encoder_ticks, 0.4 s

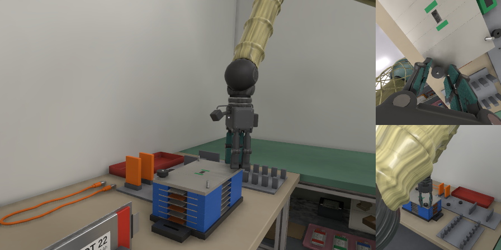R joints 123 15 29 114 -68 -35 46, 647 -87 950, -1 0 -100, 39 -92 0, 40. Torso joints 774. Base. Camera 596 612 1130, 27 -96 -13, -96 -27 3
3443,2221,2379,3340,1272,1648,2571,40,774,0,0,2048

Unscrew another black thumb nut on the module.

3439,2221,2378,3341,1266,1651,2576,40,775,0,0,2048
